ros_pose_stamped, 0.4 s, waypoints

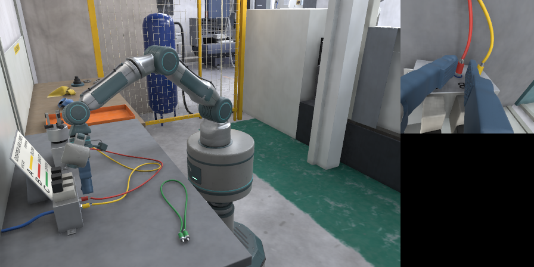R 686 274 80, 5 34 -94, 5 94 34, 17. Base. Camera 768 1195 618, -44 -81 -38, -88 48 -1
pose: {position: {x: 0.6861, y: 0.2739, z: 0.0797}, orientation: {x: 0.031, y: 0.984, z: 0.174, w: 0.022}}
gripper: {position: 0.0174}
base: {forward: 0.0000, left: 0.0000, turn_left: 0.000}

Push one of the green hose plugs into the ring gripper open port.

pose: {position: {x: 0.6477, y: 0.2762, z: 0.1151}, orientation: {x: -0.031, y: 0.968, z: 0.236, w: 0.078}}
gripper: {position: 0.0424}
base: {forward: 0.0002, left: 0.0000, turn_left: 0.000}
